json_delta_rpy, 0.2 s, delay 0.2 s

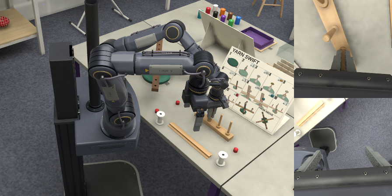R 288 -399 414, 0 0 -100, 0 -100 0, 110. L 544 -60 57, 0 0 -100, -100 -9 0, 9. Base. Camera -88 -1224 1260, 18 73 -66, 98 -18 7

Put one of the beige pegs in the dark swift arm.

{"left": {"position": {"x": -0.4, "y": 0.0, "z": 22.8}, "rotation": {"roll": 0.0, "pitch": 0.0, "yaw": 1.0}, "grip": 0.00}}
